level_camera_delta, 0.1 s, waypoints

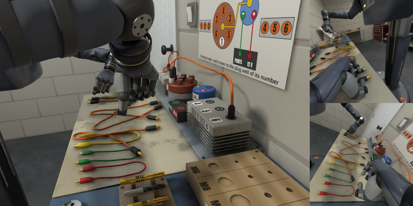R -71 177 407, -17 98 2, 13 0 99, 12, tips 17 28 107, 17 66 108, 6 43 74, -10 40 66, -22 39 60. L -290 297 878, -45 85 -26, -14 23 96, 12, tips 17 -28 106, 17 -66 108, 7 -43 74, -10 -40 66, -22 -39 59. Base. Camera 321, -2 37 93, 100 6 0

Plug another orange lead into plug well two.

R501499499500500500501t499499501i500500500m500500500l500500500 L498518496500500500501t500500500i500500501m500500500r500500500l500500499 B500500500
